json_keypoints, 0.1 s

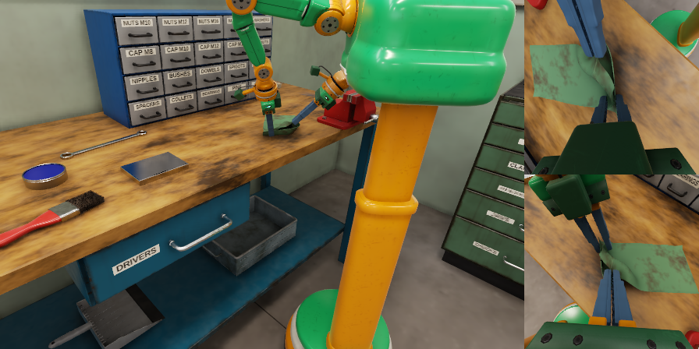R 204 223 937, 14 65 -74, 99 -14 6, 2. L 194 305 903, 34 -16 -93, -94 -9 -33, 14. Camera -830 361 1293, 88 -3 -48, -1 -100 4
{"right": {"points": [187.8, 144.2, 1026.5, 193.6, 224.2, 936.6, 215.2, 221.2, 938.0]}, "left": {"points": [153.0, 323.6, 1014.3, 177.9, 303.0, 897.4, 210.3, 306.1, 908.8]}}

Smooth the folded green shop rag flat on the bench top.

{"right": {"points": [188.1, 142.5, 1019.3, 194.7, 222.3, 929.5, 214.5, 219.6, 930.7]}, "left": {"points": [153.1, 323.5, 1014.2, 178.0, 302.9, 897.4, 210.3, 306.0, 908.8]}}
